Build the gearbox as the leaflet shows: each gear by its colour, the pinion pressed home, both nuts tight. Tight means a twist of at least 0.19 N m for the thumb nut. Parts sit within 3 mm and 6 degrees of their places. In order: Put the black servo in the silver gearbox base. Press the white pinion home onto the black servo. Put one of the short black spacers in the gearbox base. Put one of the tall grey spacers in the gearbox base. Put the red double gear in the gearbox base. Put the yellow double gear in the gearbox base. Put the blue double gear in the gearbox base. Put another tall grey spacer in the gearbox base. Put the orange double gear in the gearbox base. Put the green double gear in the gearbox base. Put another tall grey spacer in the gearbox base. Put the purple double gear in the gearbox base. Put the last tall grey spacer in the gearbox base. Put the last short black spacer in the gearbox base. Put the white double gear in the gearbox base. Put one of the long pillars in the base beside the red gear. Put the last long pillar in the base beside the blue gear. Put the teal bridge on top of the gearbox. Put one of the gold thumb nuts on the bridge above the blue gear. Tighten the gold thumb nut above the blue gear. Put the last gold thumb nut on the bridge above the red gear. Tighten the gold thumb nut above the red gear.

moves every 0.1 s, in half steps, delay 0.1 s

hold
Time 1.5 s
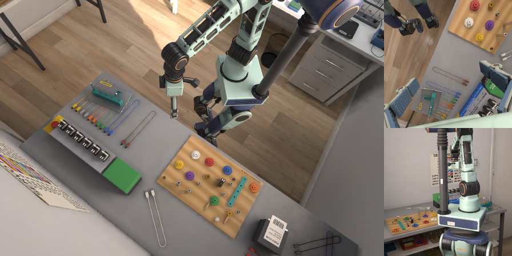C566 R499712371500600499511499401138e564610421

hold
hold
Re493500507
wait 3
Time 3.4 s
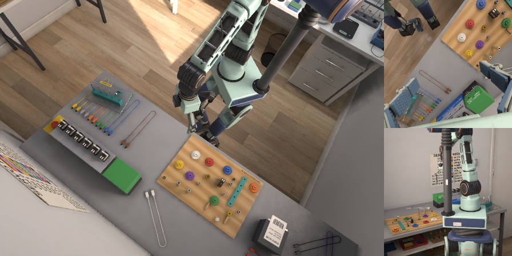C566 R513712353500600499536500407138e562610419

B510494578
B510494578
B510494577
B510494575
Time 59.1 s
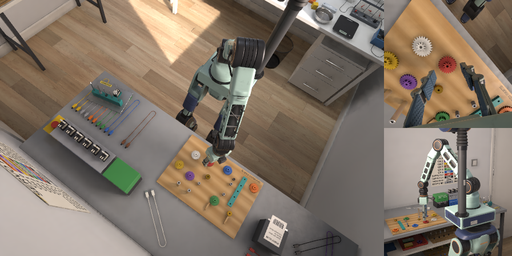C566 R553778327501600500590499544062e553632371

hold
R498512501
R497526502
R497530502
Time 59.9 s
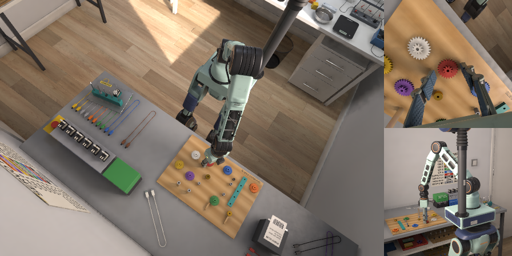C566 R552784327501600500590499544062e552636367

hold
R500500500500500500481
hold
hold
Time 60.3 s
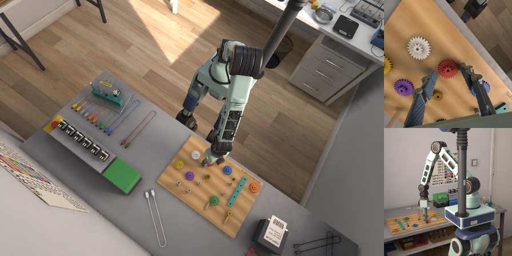C566 R552784327501600500590499544054e552636366

hold
hold
hold
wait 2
R500496500
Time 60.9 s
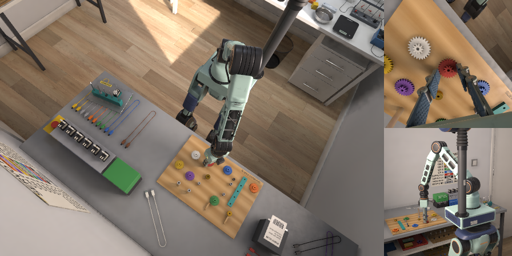C566 R552784327501600500590499544043e552636367

R500488500500500500518
R503486500
R506488501
hold
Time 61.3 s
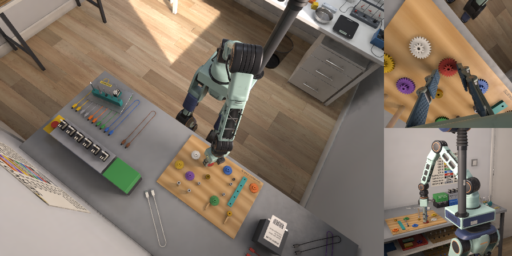C566 R552782327501600500590499544050e552634368

hold
hold
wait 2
R500506500500502500500
R498512501
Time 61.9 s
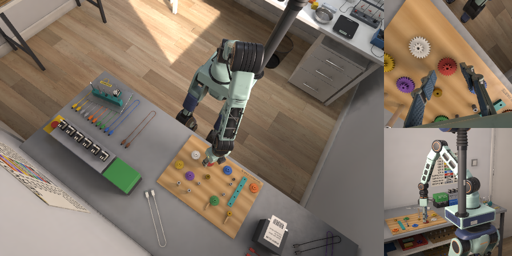C566 R553781327501600500590499544061e553634369

R500514500
R500512500
R500508500
R500504500
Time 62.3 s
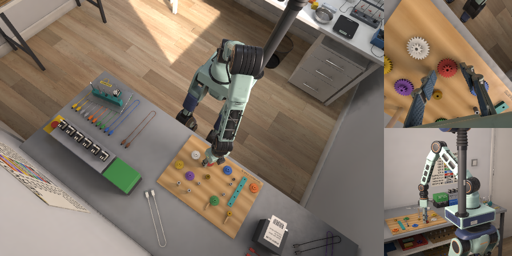C566 R553784327501600500590499543061e553636367

R500502500
R500502500500500500482
hold
hold
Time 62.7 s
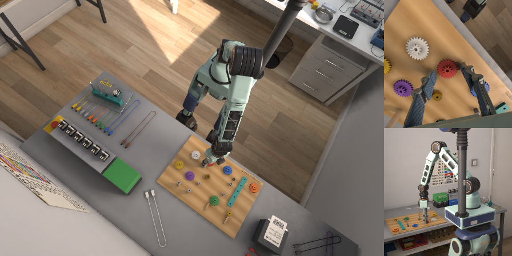C566 R553785327501600500590499543059e553636366

hold
hold
hold
R500452497
R500414497
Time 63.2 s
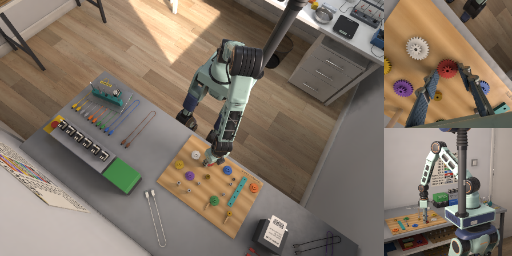C566 R553785327501600500590499543050e553636366

R501434502
R500480503
hold
hold
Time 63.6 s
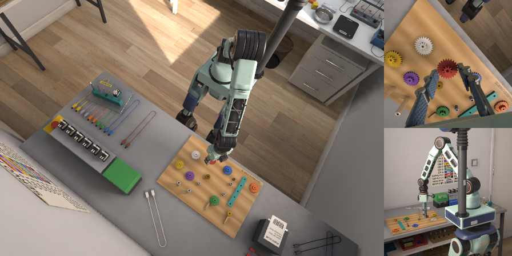C566 R553773327501600500590499543050e553629374

R492486506
R481474511e500482524
R454466528
R427462546
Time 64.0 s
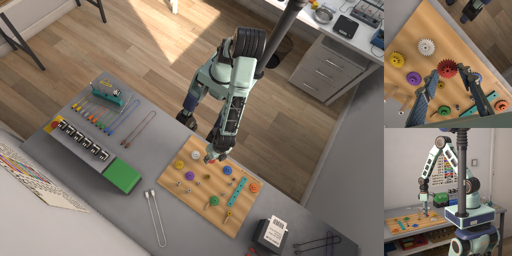C566 R551770328501600500590499543050e553627377

R406466558
R397472565501502502500
R393478567
R395480566
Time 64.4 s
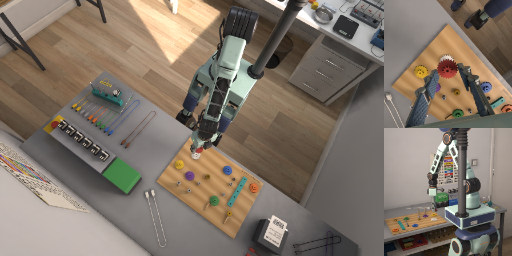C566 R532762340501600499590499543050e545620389

R393482567503502500500
R395482566
R393482567
R394482565
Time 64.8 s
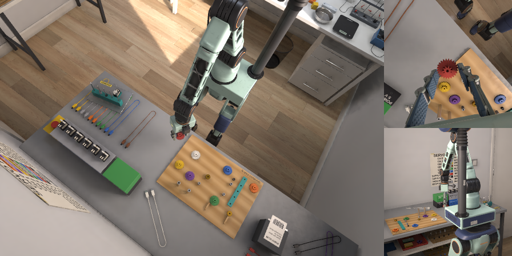C566 R508758355501600500591499542050e536618399

R394484565500502500500
R392486566
R393488567501502502500
R394490569
